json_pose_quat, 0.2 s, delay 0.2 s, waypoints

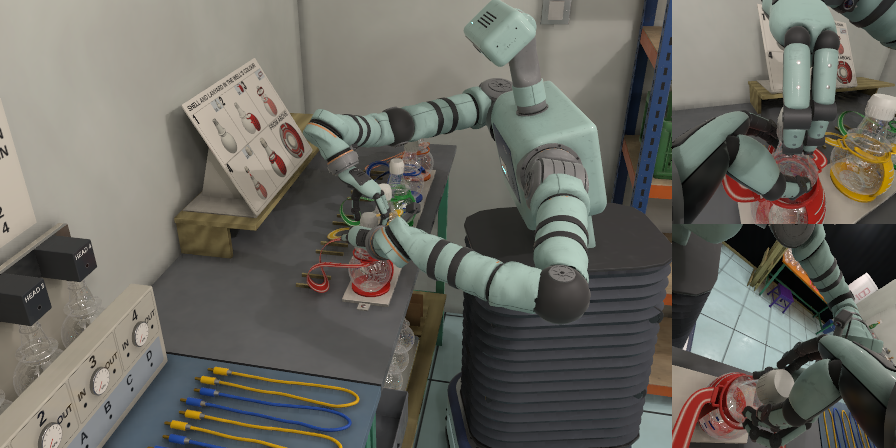R 454 195 969, 0 0 -100, -75 66 0, 47, tips 12 9 104, 20 69 105, 6 69 106. L 455 198 919, -22 -74 -64, -93 35 -9, 42, tips 14 -12 105, 21 -62 105, 6 -71 105. Base. Camera 486 1394 1596, 3 -88 -47, -100 -1 -5
{"right": {"position": [0.454, 0.195, 0.969], "rotation": [0.000, -0.412, 0.911, 0.000], "gripper": 0.047, "thumb": [0.012, 0.009, 0.104], "index": [0.020, 0.069, 0.105], "middle": [0.006, 0.069, 0.106]}, "left": {"position": [0.455, 0.198, 0.919], "rotation": [0.325, 0.501, -0.755, 0.273], "gripper": 0.042, "thumb": [0.014, -0.012, 0.105], "index": [0.021, -0.062, 0.105], "middle": [0.006, -0.071, 0.105]}, "base": [0.000, 0.000, 0.000]}

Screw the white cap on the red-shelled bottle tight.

{"right": {"position": [0.455, 0.195, 0.969], "rotation": [0.000, -0.411, 0.912, -0.001], "gripper": 0.037, "thumb": [0.013, 0.014, 0.104], "index": [0.020, 0.064, 0.105], "middle": [0.006, 0.063, 0.105]}, "left": {"position": [0.455, 0.198, 0.918], "rotation": [0.323, 0.504, -0.752, 0.275], "gripper": 0.026, "thumb": [0.016, -0.049, 0.092], "index": [0.018, -0.043, 0.099], "middle": [0.005, -0.053, 0.100]}, "base": [0.000, 0.001, 0.001]}
